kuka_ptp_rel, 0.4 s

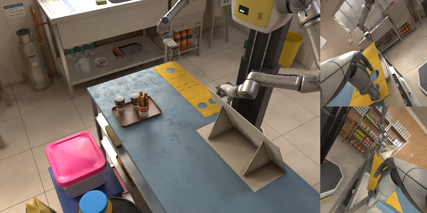R joints -27 61 -6 106 117 -58 -102, 279 -411 22, 14 30 -94, 16 93 32, 27, tips 14 20 124, 17 80 124, 7 47 79, -11 43 71. L joints 26 54 -73 121 69 -26 -43, 378 85 31, 7 -28 -96, 10 96 -27, 26, tips 15 -21 124, 17 -80 124, 6 -47 79, -11 -43 71. Torso joints 919. Base. Camera 1440 805 1055, -49 -58 -66, -76 65 0

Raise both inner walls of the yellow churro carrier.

R: PTP_REL {A1 -0.23, A2 0.01, A3 0.10, A4 0.12, A5 0.04, A6 0.07, A7 -0.16}
R: GRIP(30.0)
R: SET_thumb({thumb_x 0.4, thumb_y 2.2, thumb_z -1.6})
R: SET_index({index_x -0.5, index_y -0.5, index_z -0.4})
L: PTP_REL {A1 0.68, A2 2.90, A3 0.84, A4 -3.08, A5 19.77, A6 -1.12, A7 -20.03}
L: GRIP(29.9)
L: SET_thumb({thumb_x 0.5, thumb_y -1.6, thumb_z -2.3})
L: SET_index({index_x 0.1, index_y 0.2, index_z -0.2})
L: SET_ring({ring_x 0.0, ring_y 0.0, ring_z 1.7})
